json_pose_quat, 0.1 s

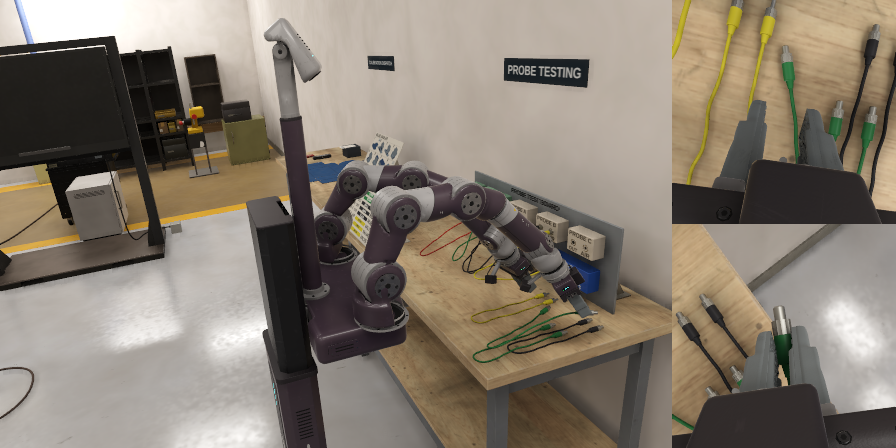R 603 -235 134, 49 -24 -84, -44 -90 -1, 13. L 579 -34 118, 54 5 -84, 9 -100 0, 28. Base. Camera -271 -1154 867, 23 91 -35, 95 -28 -10
{"right": {"position": [0.603, -0.235, 0.134], "rotation": [0.062, 0.933, -0.218, 0.279], "gripper": 0.013}, "left": {"position": [0.579, -0.034, 0.118], "rotation": [0.012, -0.959, -0.042, -0.281], "gripper": 0.028}, "base": [0.000, 0.000, 0.000]}

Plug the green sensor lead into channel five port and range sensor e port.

{"right": {"position": [0.603, -0.234, 0.135], "rotation": [0.062, 0.933, -0.218, 0.280], "gripper": 0.000}, "left": {"position": [0.570, -0.034, 0.100], "rotation": [0.011, -0.959, -0.041, -0.281]}}
